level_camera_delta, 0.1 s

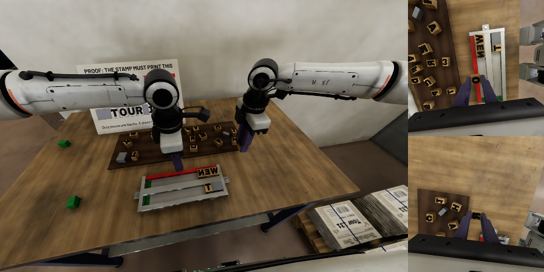R 142 391 332, 0 100 0, 18 0 -98, 29. L -84 385 251, -1 100 0, 21 1 -98, 29. Base. Camera 465, 0 72 70, 100 0 0

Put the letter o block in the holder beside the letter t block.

R500500500500500500494 L543508460500502499494 B500500500
